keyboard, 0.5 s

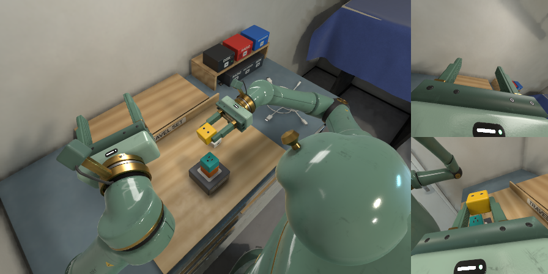R 20 532 420, -76 19 -62, -62 7 78, 43. L -168 299 279, -42 0 91, 88 -22 41, 77. Base. Camera 737, 1 80 60, 100 -1 0

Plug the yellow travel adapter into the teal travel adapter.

R> d7 f17 s27 k4 q3 j9 x10
